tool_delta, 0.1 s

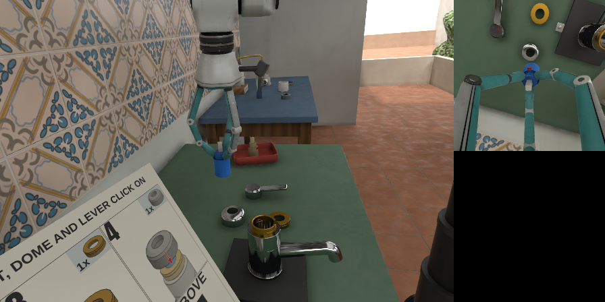R -31 233 559, -5 99 12, -46 8 -88, 20, tips 0 -15 199, 14 8 199, -15 9 199. Base. Camera 426, -3 39 92, 100 8 0

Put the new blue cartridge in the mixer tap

R552540492502501519485t500512496i481491492m518490493 B500500500
